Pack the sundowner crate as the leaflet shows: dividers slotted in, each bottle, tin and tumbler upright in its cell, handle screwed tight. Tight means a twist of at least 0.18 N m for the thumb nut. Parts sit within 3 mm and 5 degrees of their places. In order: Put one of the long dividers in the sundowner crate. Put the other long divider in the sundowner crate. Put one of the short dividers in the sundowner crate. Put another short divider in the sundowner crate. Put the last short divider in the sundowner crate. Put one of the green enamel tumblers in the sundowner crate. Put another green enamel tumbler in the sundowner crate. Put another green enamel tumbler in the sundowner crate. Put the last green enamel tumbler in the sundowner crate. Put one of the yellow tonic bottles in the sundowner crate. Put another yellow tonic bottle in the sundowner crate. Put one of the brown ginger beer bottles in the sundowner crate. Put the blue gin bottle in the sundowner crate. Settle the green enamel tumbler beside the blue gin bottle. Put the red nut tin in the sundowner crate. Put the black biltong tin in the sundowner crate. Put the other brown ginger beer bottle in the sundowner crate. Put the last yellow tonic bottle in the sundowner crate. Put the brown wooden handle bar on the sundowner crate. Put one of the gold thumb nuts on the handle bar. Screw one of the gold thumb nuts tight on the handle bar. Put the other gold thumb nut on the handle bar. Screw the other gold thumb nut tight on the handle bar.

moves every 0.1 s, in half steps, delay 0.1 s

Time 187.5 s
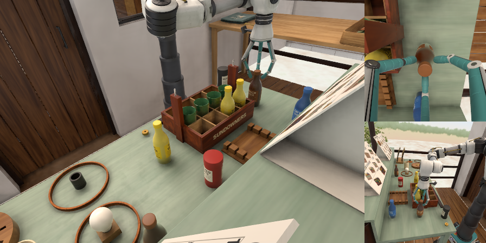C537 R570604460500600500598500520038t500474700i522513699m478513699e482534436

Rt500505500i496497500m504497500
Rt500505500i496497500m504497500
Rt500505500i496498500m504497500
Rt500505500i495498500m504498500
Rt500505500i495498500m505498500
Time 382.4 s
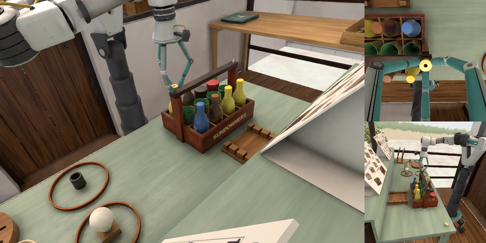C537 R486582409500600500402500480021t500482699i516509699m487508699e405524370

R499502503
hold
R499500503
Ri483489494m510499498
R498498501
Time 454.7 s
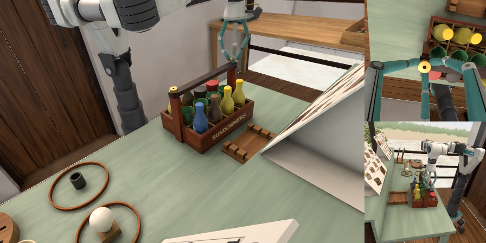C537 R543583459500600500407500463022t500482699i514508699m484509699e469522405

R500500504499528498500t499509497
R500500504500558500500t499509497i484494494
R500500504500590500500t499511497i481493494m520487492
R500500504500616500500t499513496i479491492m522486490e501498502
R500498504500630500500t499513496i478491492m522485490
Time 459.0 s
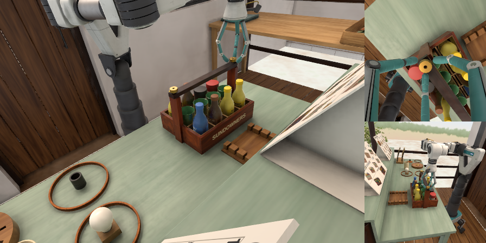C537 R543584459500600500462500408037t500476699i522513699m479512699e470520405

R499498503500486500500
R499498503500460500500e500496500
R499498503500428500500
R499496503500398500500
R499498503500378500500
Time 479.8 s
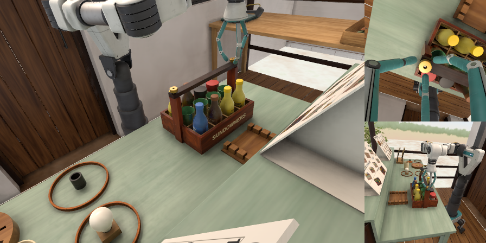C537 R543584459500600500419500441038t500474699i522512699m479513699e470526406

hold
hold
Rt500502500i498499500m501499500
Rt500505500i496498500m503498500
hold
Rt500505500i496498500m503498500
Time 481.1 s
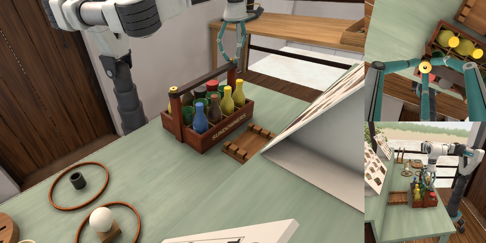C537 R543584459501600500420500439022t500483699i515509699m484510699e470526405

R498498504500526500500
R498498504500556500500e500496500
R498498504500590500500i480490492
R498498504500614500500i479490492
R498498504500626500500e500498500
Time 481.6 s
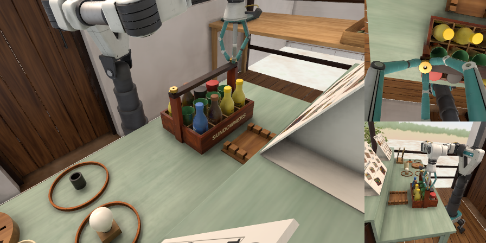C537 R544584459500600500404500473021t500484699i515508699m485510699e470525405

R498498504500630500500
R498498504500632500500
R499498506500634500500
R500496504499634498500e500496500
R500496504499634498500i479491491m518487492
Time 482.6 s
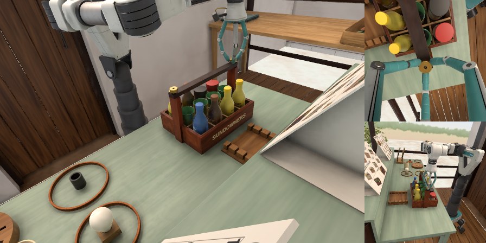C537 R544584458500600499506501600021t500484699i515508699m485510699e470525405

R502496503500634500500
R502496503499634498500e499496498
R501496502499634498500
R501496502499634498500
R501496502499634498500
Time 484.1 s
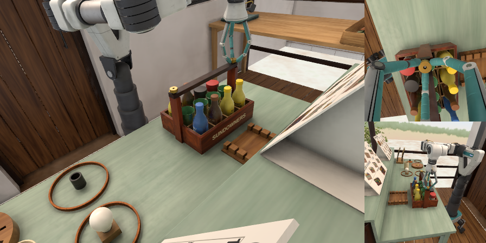C537 R543584459500600500495500400021t500484699i514509699m484509699e470523405

R497496502500558500500
R497496502500528500500t500510497i486493495m512491495
Rt500511497i485493495m513490495
Rt500513496i483491494m515489494
Rt500515495i481491492m518488492
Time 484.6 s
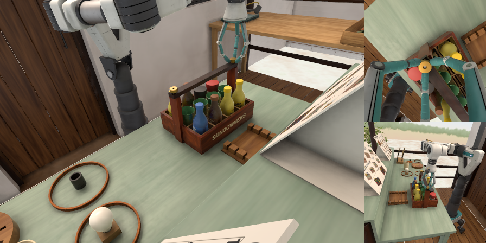C537 R543584459500600500462500408023t500483699i515508699m484509699e470522405

Rt500512496i484492494m514491494
Rt500504499i495498499m505497499
Rt500499500i501500500m499500500
Rt500499500i501501500m499501500
Rt500498500i501501500m498501500
Rt500498500i501502500m498501500
Rt500495500i504503500m495502500
Rt500495500i505503500m496502500
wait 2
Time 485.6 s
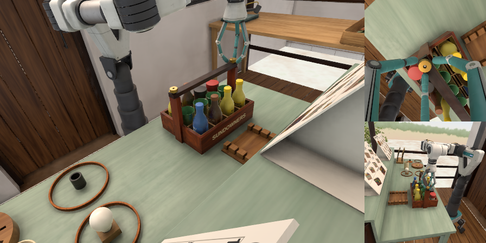C537 R543584459500600500462500408036t500476699i521512699m479512699e470522405

R500498504500496500500
R499498503500474500500
R499498503500446500500
R499498503500414500500e500500500
R499498503500392500500
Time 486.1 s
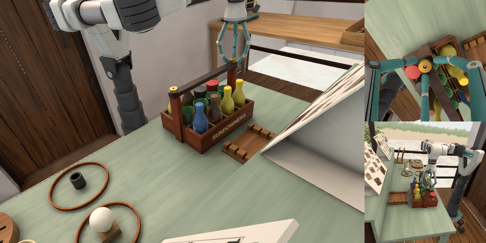C537 R543584459500600500481500402037t500475699i522513699m478512699e470523405

R499498503500378500500
R499498503498372501500
R499498503498370501500e501502502
R498498504500370500500
R498498504500372500500
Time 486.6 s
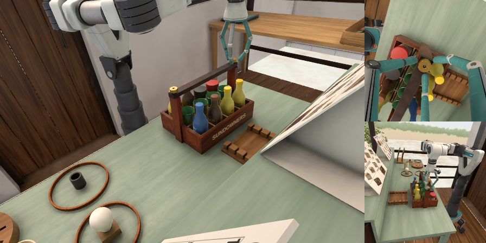C537 R543584458500600499568500426037t500475699i522513699m478512699e470523405

R499498503500372500500
R499498503498372501500e501502502
R499498503498370501500
R498498504498370501500
R498498504500370500500
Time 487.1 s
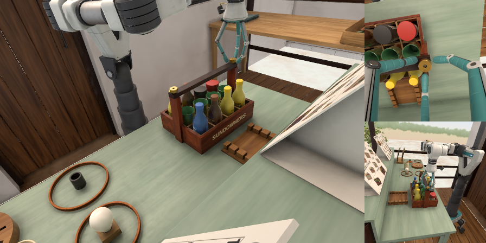C537 R544584458500600499599500515037t500475699i522513699m478512699e470524405

R499498503500372500500e500500500
R499498503498372501500
R499498503498372501500
R498500504498370501500
R499498503500370500500
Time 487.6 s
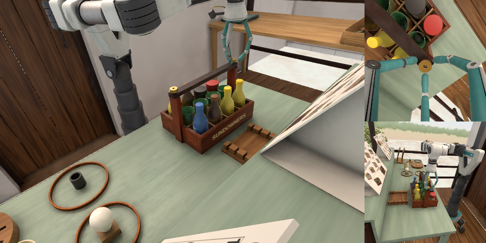C537 R544584458500600499542500591037t500475699i522513699m478512699e470524405

R498498504500370500500e500500500
R498498504498372501500
R499498503498372501500
R499500503498372501500
R499498503500374500500
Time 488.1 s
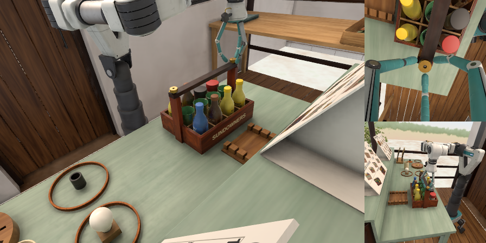C537 R544584459500600499448501585037t500475699i522513699m478512699e470525405

R499496503500388500500
R499496503500410500500e500496500
R500496504500444500500
R500498504500472500500
hold
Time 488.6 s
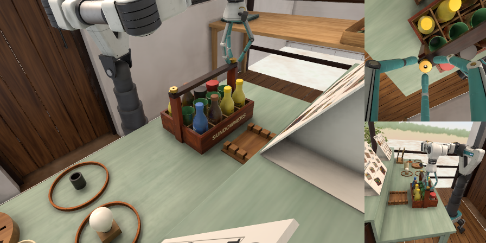C537 R544584459500600500405500532037t500475699i522513699m478512699e470525405

hold
hold
Rt500502500i498499500m502500500
Rt500504500i496498500m504498500
Rt500504500
Rt500504500i496498500m503498500
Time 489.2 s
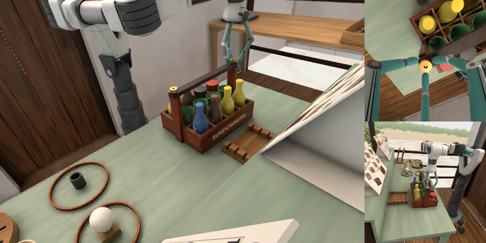C537 R544584459500600500405500530031t500478699i519511699m481511699e470525406

Rt500504500i496497500m503498500
Rt500504500i496497500m503498500
Rt500504501i500500499m503498501
Rt500501500i499499499m500500501
Rt500506498i490494497m507496498
Rt500511496i483490495m514492494
R498498504500504500500t500511496m515492494
R498498504500524500500i485492495
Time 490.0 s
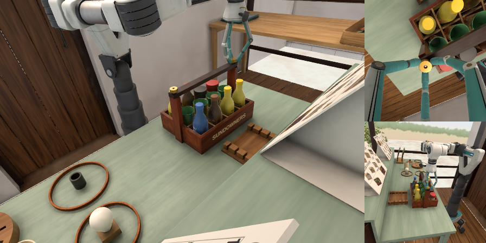C537 R544584459500600500405500530022t500483699i516509699m485509699e470525406

R499498503500550500500i485493495
R499498503500580500500m513492495
R498498504500602500500i484494495
R498498504500614500500e500498500
R498498504499620498500
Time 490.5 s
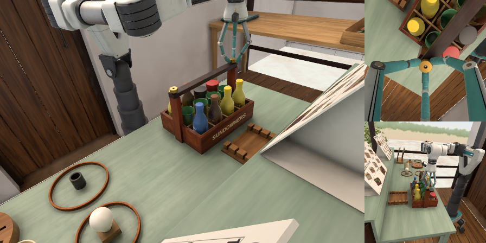C537 R544584459500600500431500573022t500483699i516508699m485509699e470525406

R499498503499620498500
R499498503500620500500
R499498503500620500500e501498502
R500498504500620500500
R500498504500620500500
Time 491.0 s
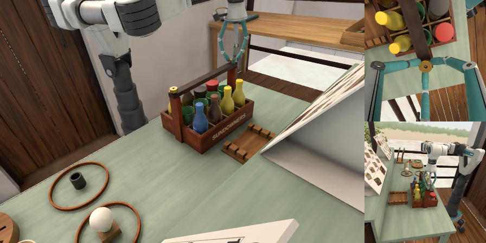C537 R544584458500600499516501599022t500484699i516508699m485509699e470525406

R500498504500618500500
R499498503499604498500t500512496i482493494m516490493
R499498503499584498500t500514495i480492493m518489492e499496498
R499498503499554498500t500515494i478491492m520488491
Rt500513496i481493494m517490493
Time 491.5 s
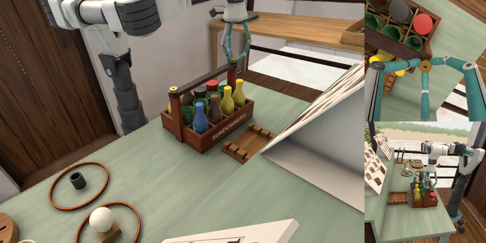C537 R544584458500600499581500559021t500484699i516508699m485508699e470525406

R502498503500508500500t500511497i483494495m515491494
Rt500512496i481493494m517490493
Rt500515495i479492493m519489492
R499498503500502500500t500519493i475489490m524487489
R501498502500514500500t500525490i467485485m531482484
R501498502500528500500t500526490i466484485m533481484
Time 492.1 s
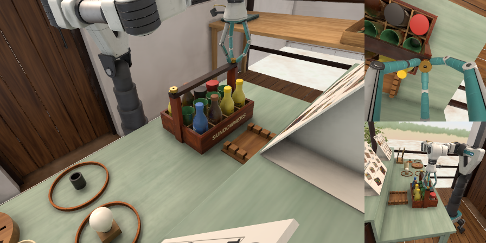C537 R544584458500600499585500553021t500483699i515508699m485508699e470525406

R501496502500538500500i466485484m532481483
R501496502499542498500i465485484
R501496502499544498500
R501496502499542498500
R501496502500530500500
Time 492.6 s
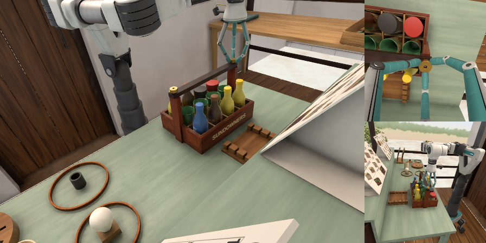C537 R544584458500600499596500529020t500484698i515508699m486508699e470525406

hold
hold
hold
R501496502499514498500
R501496502499530498500
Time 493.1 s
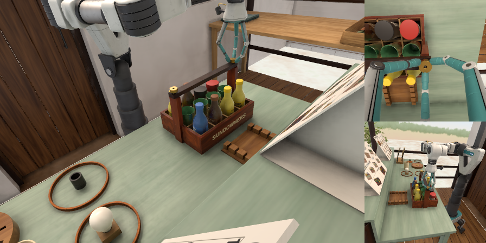C537 R544584458500600500599500516020t500484698i515508699m486508699e470525406

R501496502500540500500
R501496502500540500500i465486484m532480483
R501496502500528500500
hold
hold
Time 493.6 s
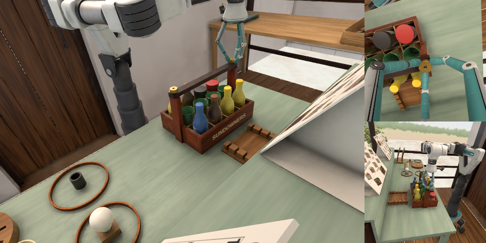C537 R543584458500600500600500494020t500484698i515508699m486508699e470526406

hold
R501496502500514500500e500492500
R501496502500528500500i465487485
R501496502497538499500
R501496502497538499500
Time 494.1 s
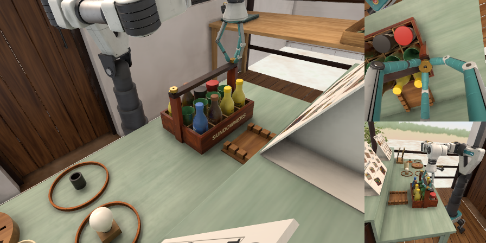C537 R543584458500600500599500484020t500484698i515508699m485508699e470525406

R501496502499526498500
R501496502500514500500
hold
hold
Ri464488485m533479483
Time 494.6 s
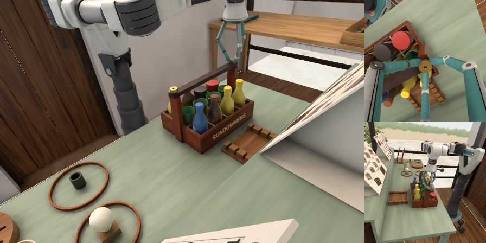C537 R543584458500600500594500466020t500484698i515508699m485508699e470525406

R501496502500502500500
R501496502499514498500
R501496502499528498500
R500496500500538500500
R500496500500540500500
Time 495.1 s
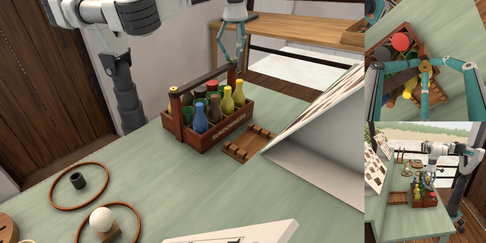C537 R543584458500600499592500460020t500484698i515508699m485508699e470525406

R500496500500530500500
hold
hold
hold
hold
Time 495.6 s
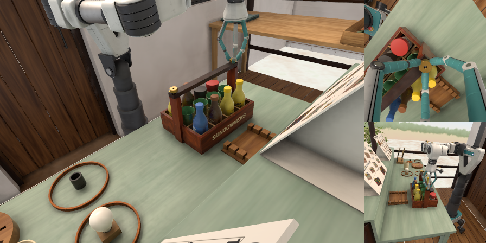C537 R543584458500600500582500443020t500484698i515508699m486508699e470526406

R501496502500516500500t500524491i464489484m532478482
R501494502500530500500
R501496502500540500500
R500496500499540498500
R500496500497528499500
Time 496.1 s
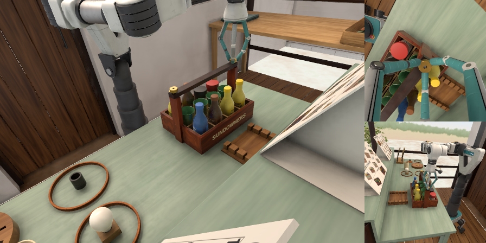C537 R543584458500600500572500430020t500484698i515508699m485508699e470526406

hold
R500496500500506500500
hold
R500496500500502500500
R500496500498504501500
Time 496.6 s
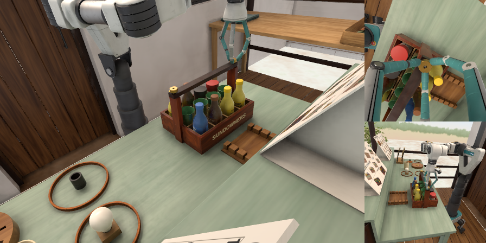C537 R543584458500600500565500424020t500484698i515508699m485508699e470526406

R501496502498516501500e500492500
R499496503500528500500i464490485m533478482
R499496503499538498500
R498496501500540500500
R499496503500530500500
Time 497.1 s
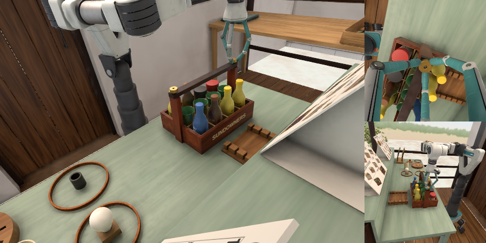C537 R543584459500600500551500414020t500484698i515508699m485509699e470525406

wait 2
Ri463491484
hold
R501496502500504500500m532476482
R501496502500516500500
R499496503500532500500
